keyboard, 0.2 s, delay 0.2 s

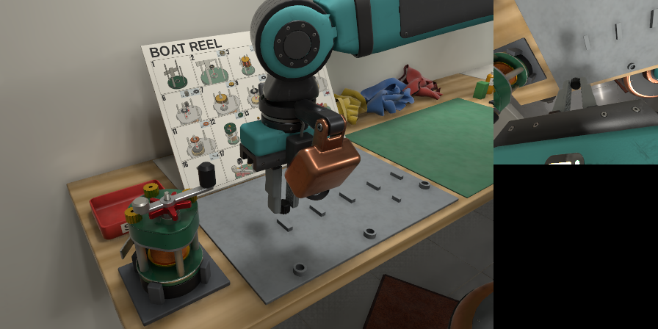R 46 308 441, 0 100 0, 89 0 46, 19. Camera 409, -1 49 87, 100 2 0

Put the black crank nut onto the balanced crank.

> a21 r29 s10 q8 x5
